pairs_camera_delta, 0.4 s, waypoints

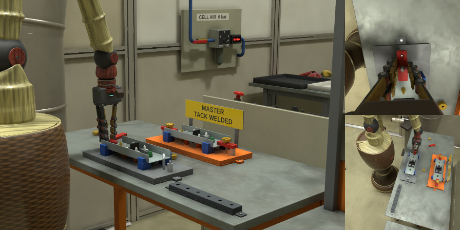R -225 76 1927, 1 98 21, 76 -14 64, 23. Base. Camera 530, 0 -98 -20

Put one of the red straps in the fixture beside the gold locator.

position x=+1 y=+3 z=+0 rotation rx=-0.1 ry=+0.0 rz=+0.0 grip=+12
